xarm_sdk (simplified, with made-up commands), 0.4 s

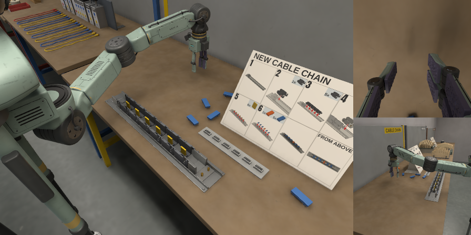R 889 63 81, 0 0 -100, 100 0 0, 46. Base. Camera 174 -612 643, 47 57 -67, 75 -67 -4
arm.set_servo_cartesian([889.4, 62.9, 80.6, 179.9, 0.2, 90.0])
arm.set_gripper_position(326)
base.move(0.0, 0.0, 0.0)

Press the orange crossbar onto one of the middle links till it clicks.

arm.set_servo_cartesian([889.1, 63.0, 80.9, 179.9, 0.3, 90.0])
base.move(76.0, -10.5, 0.1)
